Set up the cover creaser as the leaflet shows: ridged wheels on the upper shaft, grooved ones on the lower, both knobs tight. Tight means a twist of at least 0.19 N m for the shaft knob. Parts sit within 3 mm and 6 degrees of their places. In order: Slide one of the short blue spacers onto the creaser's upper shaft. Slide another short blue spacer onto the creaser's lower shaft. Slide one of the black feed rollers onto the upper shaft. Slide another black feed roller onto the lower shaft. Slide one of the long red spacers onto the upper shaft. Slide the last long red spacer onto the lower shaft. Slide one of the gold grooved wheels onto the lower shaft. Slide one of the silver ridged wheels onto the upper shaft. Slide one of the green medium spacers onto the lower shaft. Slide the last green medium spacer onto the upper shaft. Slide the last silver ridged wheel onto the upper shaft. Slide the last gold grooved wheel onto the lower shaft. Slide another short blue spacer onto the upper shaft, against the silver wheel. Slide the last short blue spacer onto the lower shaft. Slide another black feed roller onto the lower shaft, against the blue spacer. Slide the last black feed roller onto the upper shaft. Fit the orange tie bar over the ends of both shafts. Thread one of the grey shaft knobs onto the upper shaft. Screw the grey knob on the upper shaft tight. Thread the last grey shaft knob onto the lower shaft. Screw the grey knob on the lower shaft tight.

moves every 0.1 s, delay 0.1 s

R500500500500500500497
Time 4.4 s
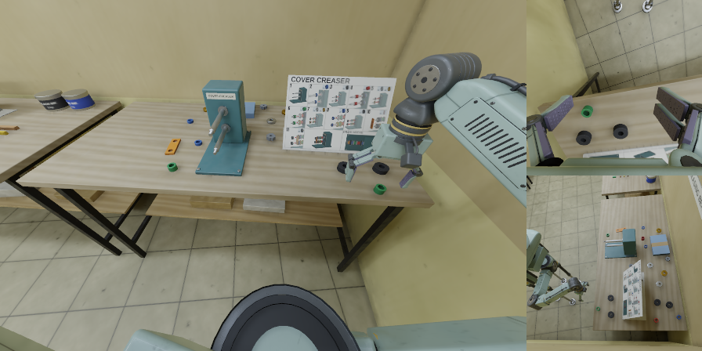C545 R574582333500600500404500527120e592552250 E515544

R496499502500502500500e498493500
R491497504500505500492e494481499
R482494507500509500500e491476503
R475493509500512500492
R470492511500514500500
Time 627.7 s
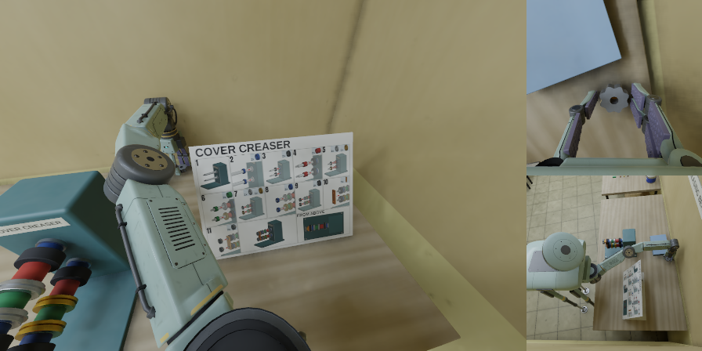C540 R414612402500600500508500600054e443553316 E488540

hold
hold
R500500500500500500476
hold
hold
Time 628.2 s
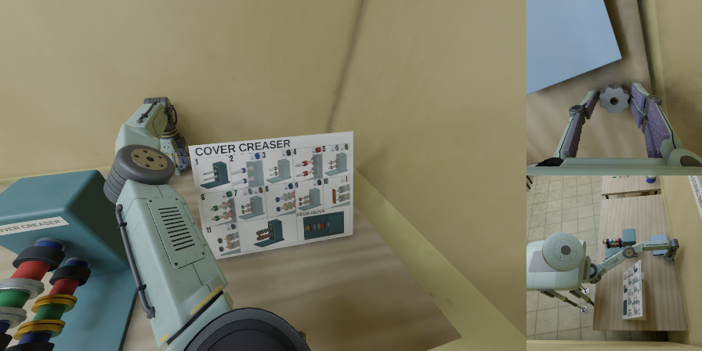C540 R414612402500600500508500600051e443553316 E488540

hold
hold
hold
hold
hold
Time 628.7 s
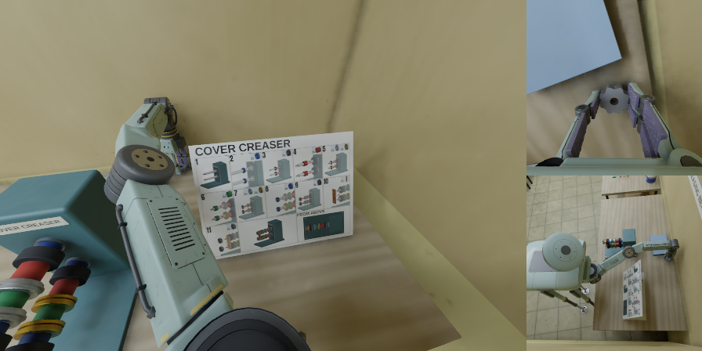C540 R414612402500600500508500600042e443553316 E488540

hold
hold
R500500499
hold
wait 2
R500497500
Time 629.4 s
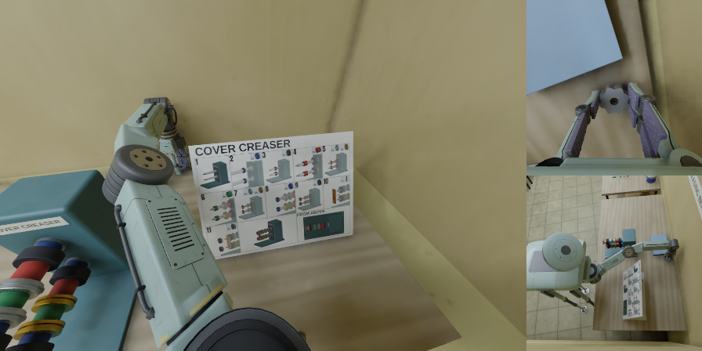C540 R414612401500600500508500600042e443553316 E488540

R500490500e501491500
R500483500e500483500
R500479500e500478500
R500485500e500484500
R500492500
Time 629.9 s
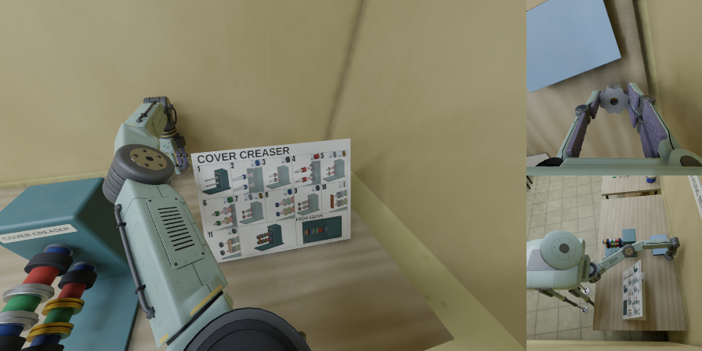C540 R414611402500600500508500600042e443552316 E488540

R500499500
hold
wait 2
R500499500
R501498500
R503495500502500500500
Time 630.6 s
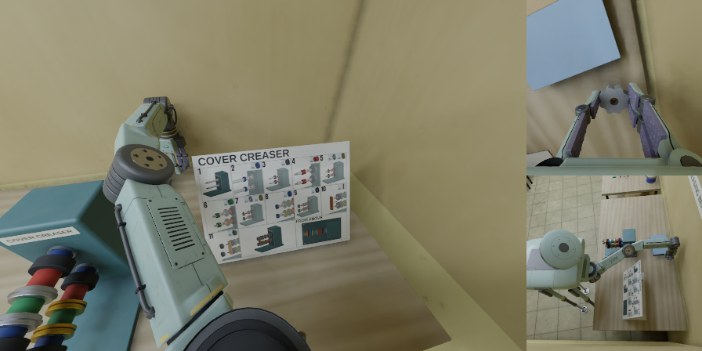C540 R414611402500600500508500600042e443552316 E488540

R506491500503499501500
R509485500505498501500e489486484
R514479501506497502500e486485480
R517470502508497502500e484483476
R521460502510497503500e486482476
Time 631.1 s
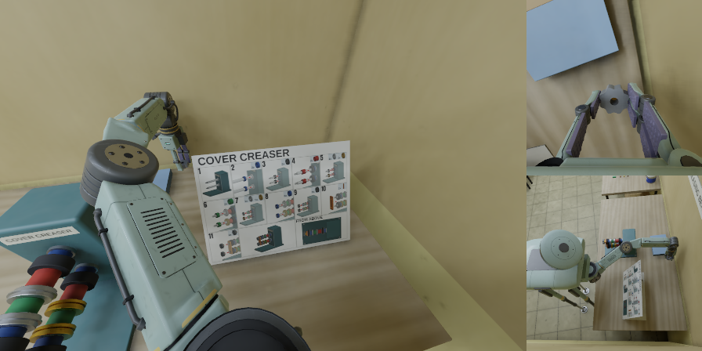C540 R418604402497600508505493600042e438545307 E488540

R522451501511496503500e487485476
R522444500511496504500e489487478
R520439499511495504500e492488482
R520437497511495504500e496490485
R519434494511495504500e499490488
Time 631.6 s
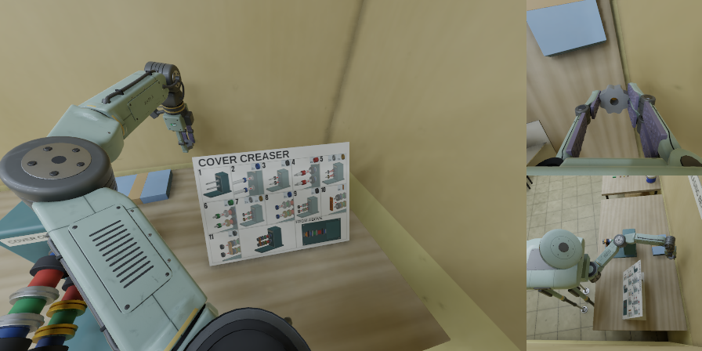C540 R430574402488595529498471596042e433538297 E488540

R517436492510495504500e502490491
R514440490508495504500e504489495
R513448490507495503500
R510461492505496503500e505491498
R506476495503498502500
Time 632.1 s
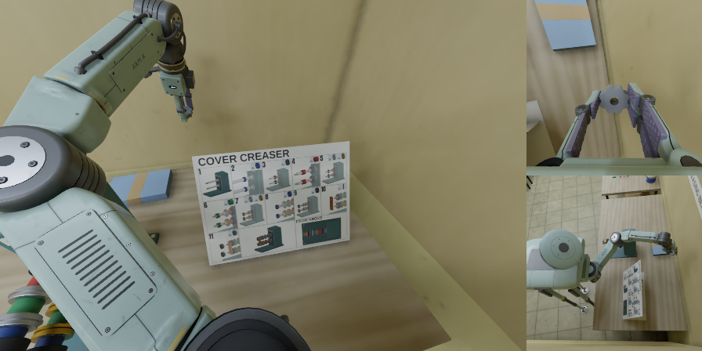C540 R437547397480589540493458590042e434532293 E488540

R502491498
hold
hold
B498500500
B493502501
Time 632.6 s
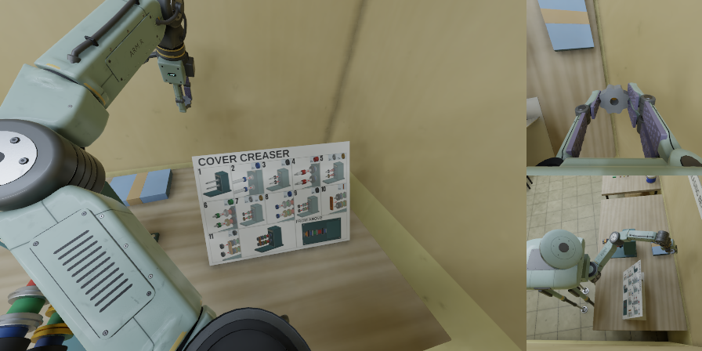C540 R438543396478588541493456590042e435531293 E488540

B486504502
B478507503
B470509503
B463511504
B456512505
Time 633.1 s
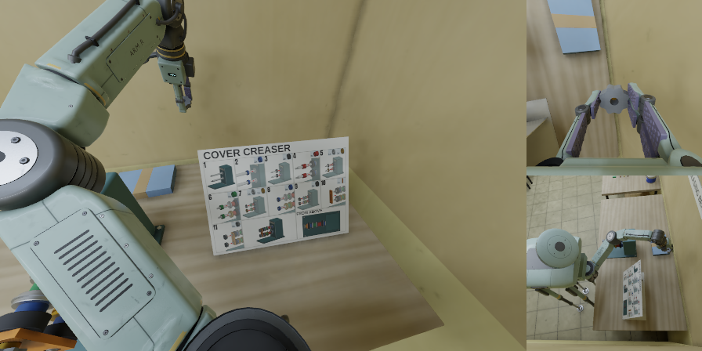C540 R438543396478588541493456590042e435531293 E488540

B451514506
B444516506
B440517507
B435518507
B431520508
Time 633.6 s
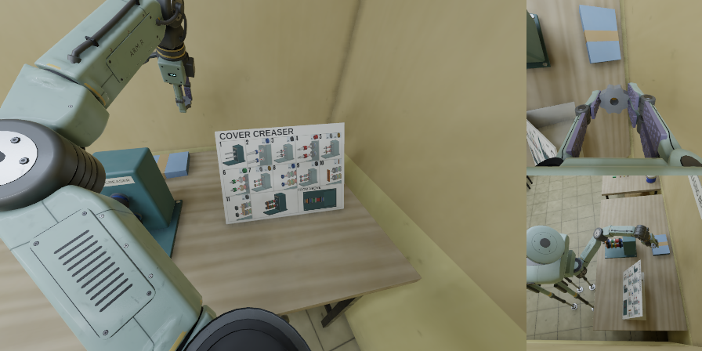C540 R438543396478588541493456590042e434531289 E488540

B430520508
B429520509
B427521508
B428521508
B428521508
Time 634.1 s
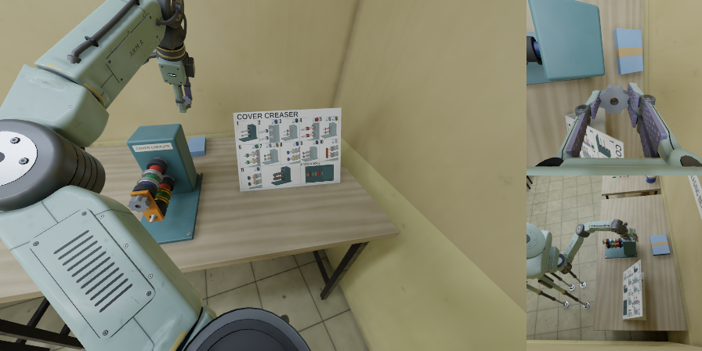C540 R438543396478588541493456590042e434531289 E488540

B430520509
R501499500 B435518508
B436518507
B441517506
B446515506
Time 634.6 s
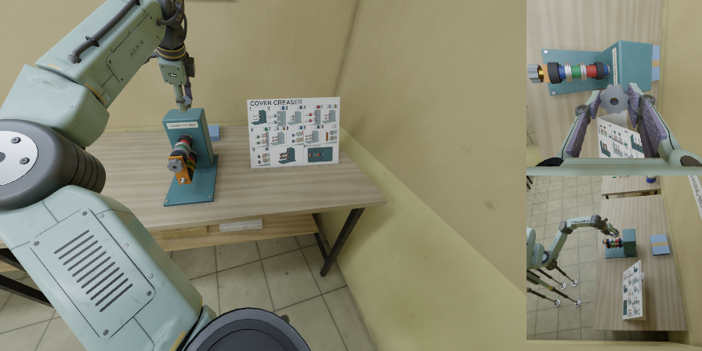C540 R438543397478588541493456590042e435532293 E488540

B454513506
B460512505
B467510504
B474507503
B481505502
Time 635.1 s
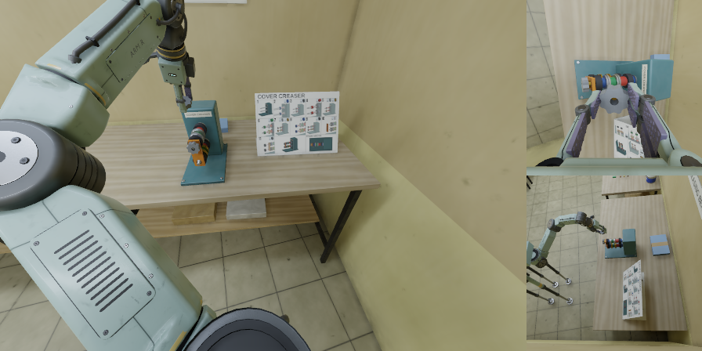C540 R438542397478588542493456590042e435532293 E488540

B489503501
hold
hold
hold
hold
